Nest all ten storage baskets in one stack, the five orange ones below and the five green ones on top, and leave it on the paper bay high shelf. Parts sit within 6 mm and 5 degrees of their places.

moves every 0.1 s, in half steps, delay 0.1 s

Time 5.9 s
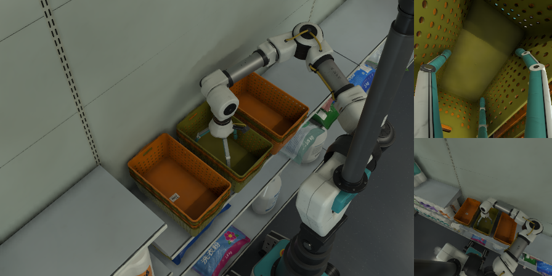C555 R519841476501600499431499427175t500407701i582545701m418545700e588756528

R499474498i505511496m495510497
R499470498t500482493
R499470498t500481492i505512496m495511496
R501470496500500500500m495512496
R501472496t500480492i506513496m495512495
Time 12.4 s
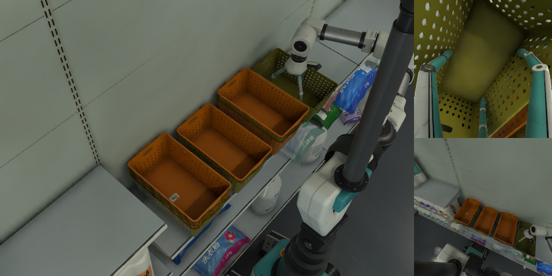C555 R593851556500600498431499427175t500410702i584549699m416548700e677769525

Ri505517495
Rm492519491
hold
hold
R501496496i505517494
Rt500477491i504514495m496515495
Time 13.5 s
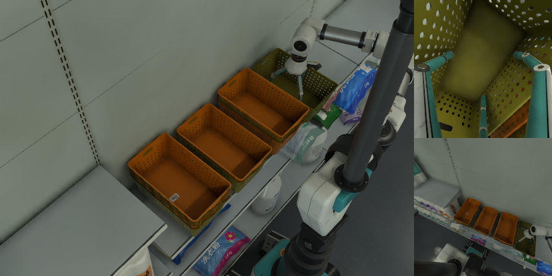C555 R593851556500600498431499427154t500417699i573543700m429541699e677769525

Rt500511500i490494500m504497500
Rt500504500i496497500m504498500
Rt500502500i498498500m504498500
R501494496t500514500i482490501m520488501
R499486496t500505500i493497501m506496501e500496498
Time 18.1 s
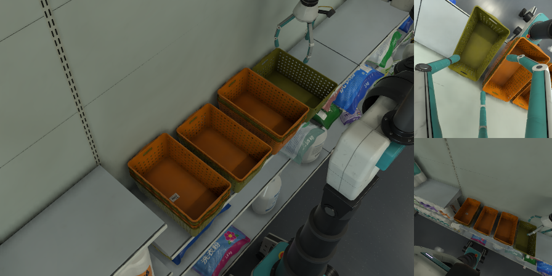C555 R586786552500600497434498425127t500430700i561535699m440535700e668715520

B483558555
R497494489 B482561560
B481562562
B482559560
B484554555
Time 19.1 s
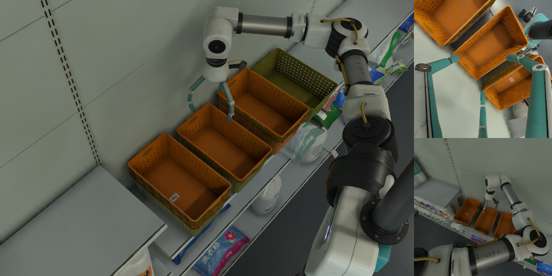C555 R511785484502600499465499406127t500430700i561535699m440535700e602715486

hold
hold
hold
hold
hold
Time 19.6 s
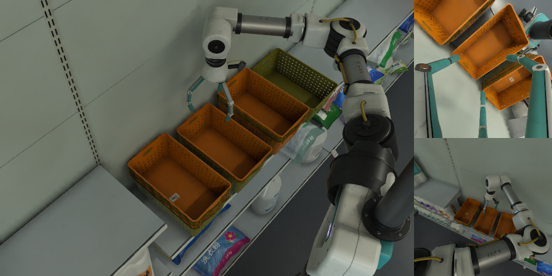C555 R511786486501600498465498406127t500430700i561535699m440535700e601715486

hold
hold
hold
hold
R503504497500502500500
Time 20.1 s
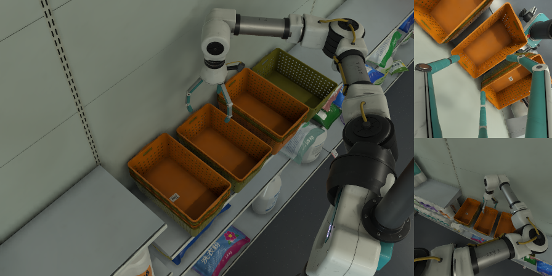C555 R510785484501600498465499406127t500430700i561535699m440535700e600715485

R506514493500506500500
R511528488500512500500
R514540485500518500500
R518556480500526500500
R521568474500530500500
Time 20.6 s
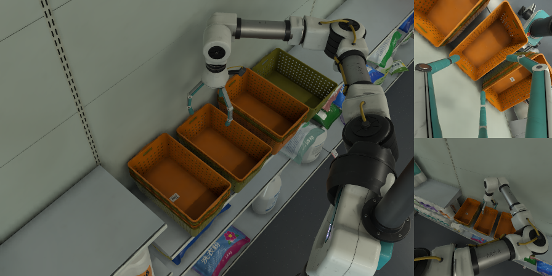C555 R512790483501600498460499409127t500430700i561535699m440535700e601716485

R526582471502536500500
R528590470502536500500
R527596474500534500500
R524598479500526500500
R519598484500518500500
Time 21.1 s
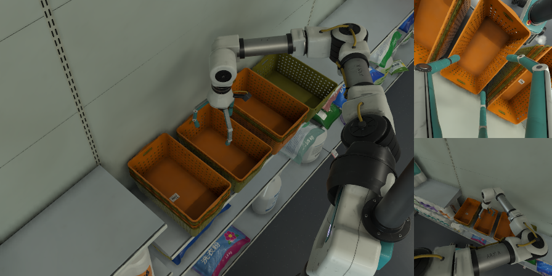C555 R517808478501600498438499422127t500430700i561535699m440535700e604719485

R511594488500510500500
R504590491
R501588494
R499586496
R501582496
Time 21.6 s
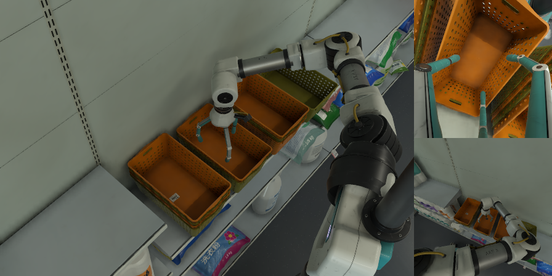C555 R519829476501600498431499427127t500430700i561535699m440535700e602726483

R501574496e483526494
R501562496
R500546498
R500532498
R500516498
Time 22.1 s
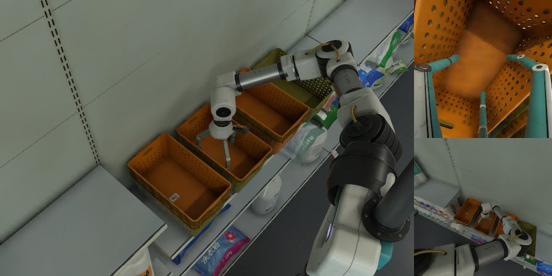C555 R519845476501600498432499427127t500430700i561535699m440535700e598732482

hold
R501498496
hold
hold
Rt500497500i502501500m497502500
Rt500491500i507504500m492505500
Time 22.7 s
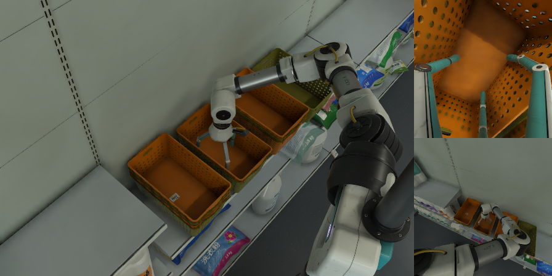C555 R519848476501600498432499427127t500430700i561535699m440535700e598733481

Rt500487500i512507500m488507500
Rt500484500i514508500m486508500
Rt500484500i514508500m486508500
Rt500489500i510506500m490506500
hold
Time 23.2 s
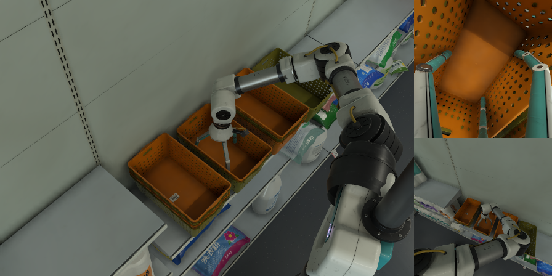C555 R519848476501600498432499427171t500409701i580546700m419546700e598733481

Rt500493498i503503499m497503499
Rt500492498
Rt500491497i503504499m497504498
Rt500490497m497505498
Rt500490496i503505498m497506498
Rt500489495i503506497
Rt500488495m496507497
Rt500487495i503507498
R501490496t500486495i504507498m496508497
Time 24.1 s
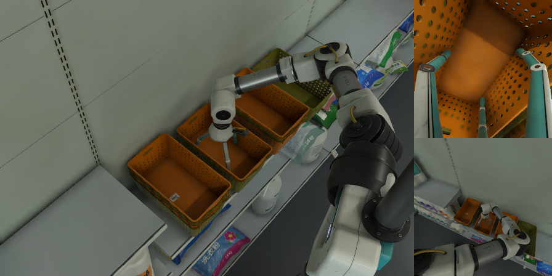C555 R519848476501600498432499427174t500408701i583545700m418545700e598733481

R501480496t500485494i504508498m496509497
R500460498500500502500t500484494m495509497
R500442498t500483494i504509497m495510497
R502420499i504510497
R503404497t500482493m495511496
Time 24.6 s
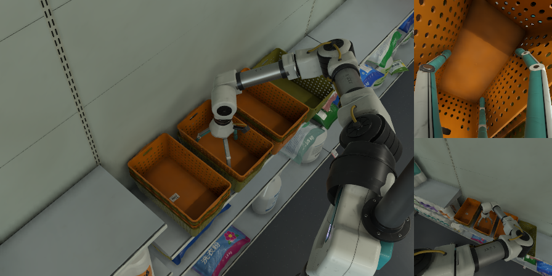C555 R519841476500600498432499427174t500408701i583545701m418545700e600731482

R503390497t500481492i505511496m494512496
R504384493500500500500t500480492i505512496m494513496
R502380492i505513496
R504380491t500479491i505513495m494514495
R501378488t500478490i505514495m493515494
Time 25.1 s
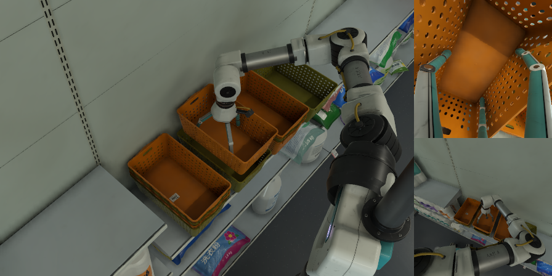C555 R520817476499600498432498427174t500408701i583545700m418545701e605722484

R497380479500498500500t500477490i506514495
R490386466500494500500t500476490i506515495m493516494
R483392452500490500500t500475490
R475402436500486498500i506516495m493517494
R470412422500484498500e455496505
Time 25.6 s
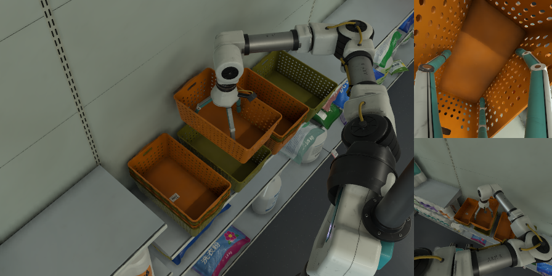C555 R518793470499600498434498425174t500408701i583545700m418545700e607716485

R466424413500480498500i506517495m492518494
R463430410500478500500m492519493
R458436407500476500500i507518494
R451438407500472500500m492519493
R445446408500468500500m492519493
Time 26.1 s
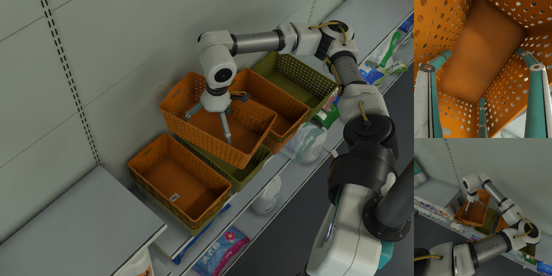C555 R510777451500600498447498415174t500409701i583546700m417546700e593717485

R443454407500462500500i507518493m491520492
R444466411500460500500e403502484
R445476418500458500500i507519493e410488481
R445486426500458500500m491520492e420480482
R445492432500458500500
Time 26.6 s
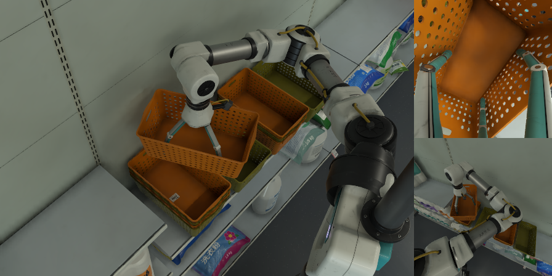C555 R497769432501600498474499403174t500410701i583547700m417547700e569718482

R444498436500458500500i508518493m491520492
R444500436500458500500
R444500436500458500500m491521492e431494470
R446498435500460500500e437476472
R446496437500460502500i508518493m490521492
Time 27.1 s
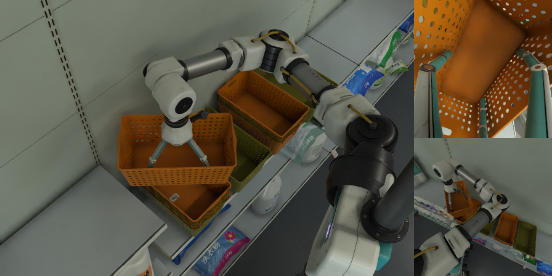C555 R484769418502600499506498400174t500410702i583548700m417548700e551716475

R446494437500458502500
R445496434500458502500
R443496434500458502500i509518493
R443496434500458502500
R445498434500458502500
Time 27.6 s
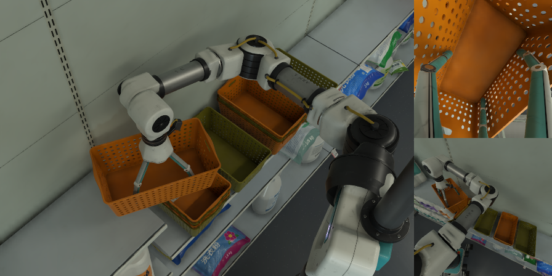C555 R471769404502600499537498407174t500411702i583548700m417548700e536713466

R445496434502458500500
R443496432502460500500m489520491
R436496428501462502500
R429500424500464502500
R421500422500472502500m489521490
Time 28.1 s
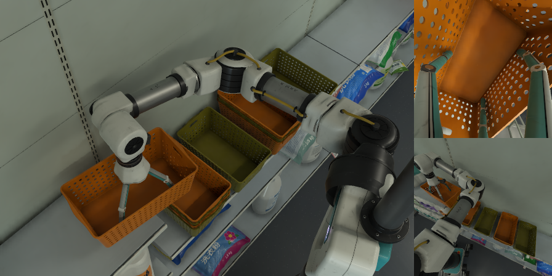C555 R457769389503600500564498423175t500411702i583548700m417548700e522712453

R417498421500480502500m488521490
R412498424
R412502426
R419516436m489520491
R435532446501500502500
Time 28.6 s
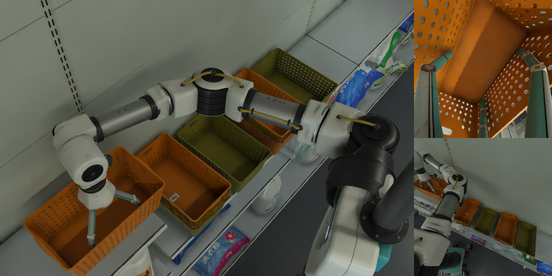C555 R438770373503600499573497431175t500411702i584548700m417548699e508709433

R459546465
R478552480
R493544494
R498532500
R502516499
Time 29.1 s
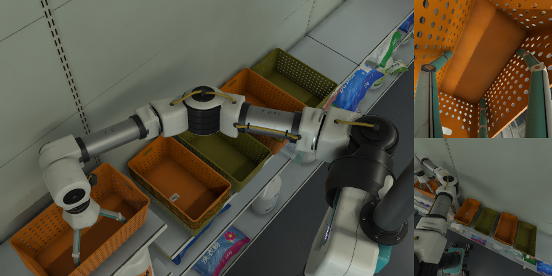C555 R431780367502600500573498431175t500411702i584548700m416548699e503712421

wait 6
R501498496
hold
hold
R501498496
R501502496
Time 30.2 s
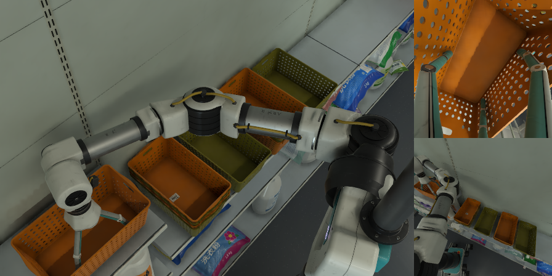C555 R431782367502600500573498431175t500411702i584548700m416548699e504714421

R501504496
R501506496m489519492
R499506496502498500500
R499508496
R501498496500500500500m490519492
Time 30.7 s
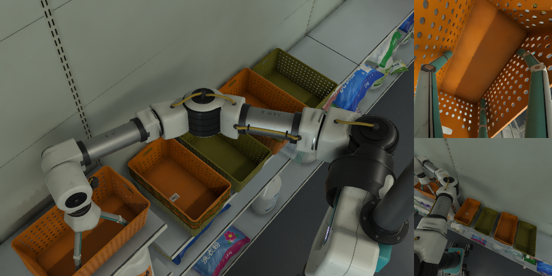C555 R430783367502600500573499431175t500411702i584548700m416548700e503714421

Ri508517492
Rm491519491
hold
hold
Ri507517494m491519492
Rt500485493i499507498m499508497
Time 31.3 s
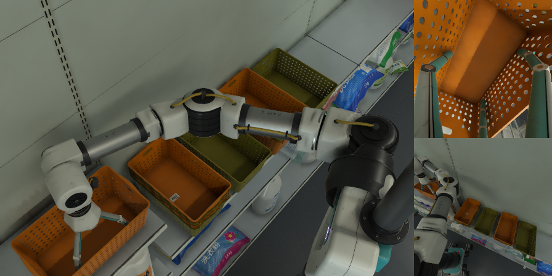C555 R430783367502600500573499431175t500411702i584548698m416549699e503714421

Rt500499497i491497500m508498500
Rt500506498i487493501m512494501
R501496496500498500500t500511499i487492501m513492501
Rt500513500i488492501m511492501
Rt500512500i489493500m511493500
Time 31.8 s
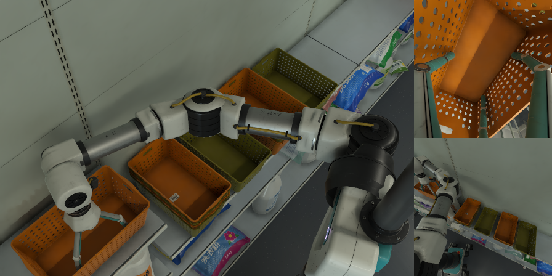C555 R430783367502600500573499432149t500420699i569541699m429541699e503714421

Rt500508501i491494501m509494501
Rt500523501i473484501m528484501
Rt500501500i500499500m502499500
Ri508504499
Ri513508499
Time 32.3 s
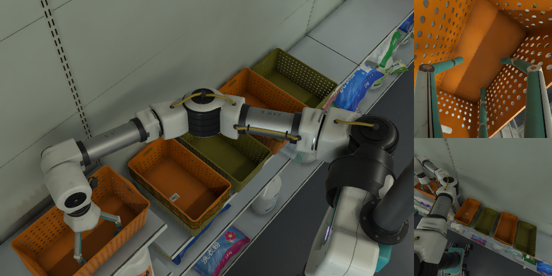C555 R430782367502600500573499432111t500435700i553530700m447531701e503714420

R502500499
hold
hold
hold
R503490497
R501478496
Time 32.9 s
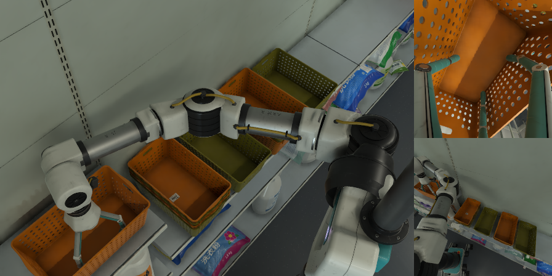C555 R430783367502600500573499432126t500430700i560535700m440535700e503714421

R501460496
R501444496
R500424498
R502406499
R502394500500502500500
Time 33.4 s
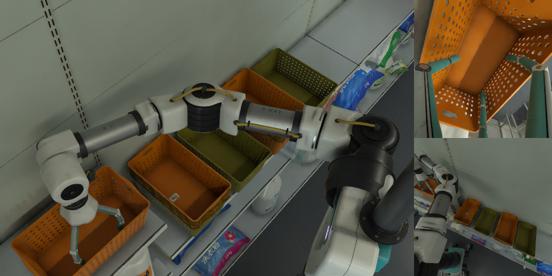C555 R430772367502600500573499432126t500430700i560535700m440535700e503709421

R507390504500504500500
R523406524500514500500
R542428548502526500500
R557460568500536498500e535478581
R563484576500540498500
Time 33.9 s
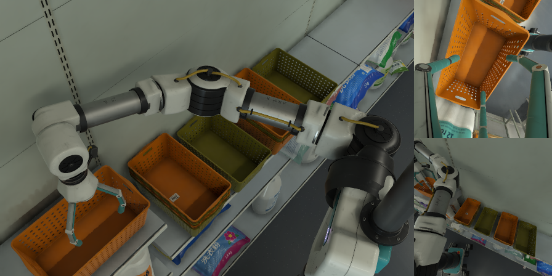C555 R434752373501600500566499425126t500430700i560535700m440535700e504699425

R565500576500542498500
R566504575500542498500
R564502574500544498500e555500582
R565498576500544498500e562484582
R565498576500542498500
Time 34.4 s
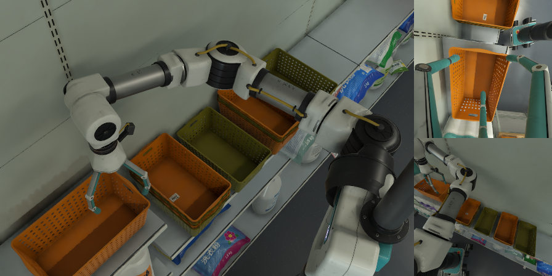C555 R448752391501600500538499408126t500430700i560535700m440535700e515698445

R565496576500542498500
R565500576499542498500
R567500577500542498500
R567500579500542500500
R567502577500542500500
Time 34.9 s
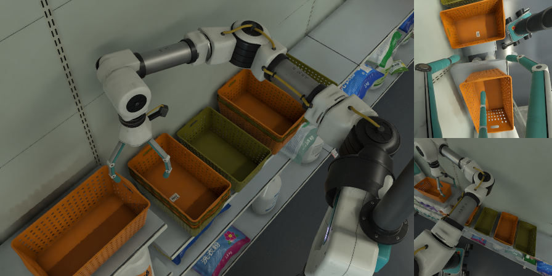C555 R463752409501600499507499400126t500430700i560535700m440535700e530697462

R564510572500542498500
R559522567500542498500e574510550
R550542556500542498500
R542564548500542498500
R531588533500540498500
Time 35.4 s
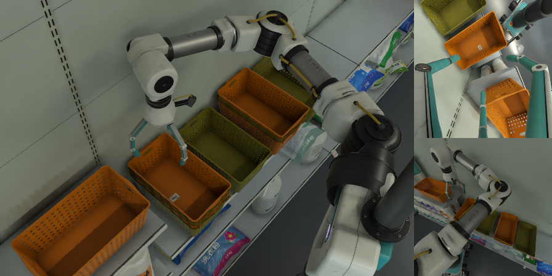C555 R476757425501600498475499403126t500430700i560535700m440535700e547699474

R517602523500538500500
R511612515500536500500
R507616512500534500500
R508616510500532500500
R508614510500532500500
